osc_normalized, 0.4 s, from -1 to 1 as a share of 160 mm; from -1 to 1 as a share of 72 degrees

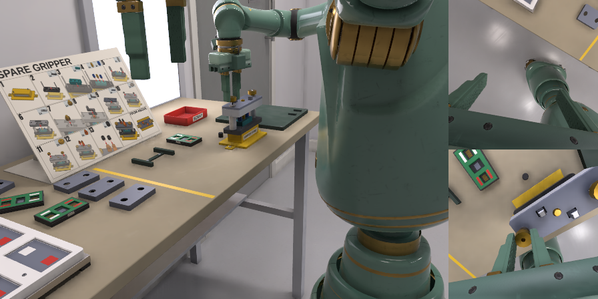R 400 -250 135, 0 0 -100, -58 -82 0, 23. L 338 334 323, 0 0 -100, 0 -100 0, 110. Base. Camera 118 826 400, 26 -90 -35, -96 -26 -4

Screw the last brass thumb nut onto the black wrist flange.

[-0.006, -0.004, -0.028, 0.000, 0.000, 0.000, 0.76, 0.000, 0.000, 0.000, 0.000, 0.000, 0.000, -1.00, 0.000, 0.000, 0.000]
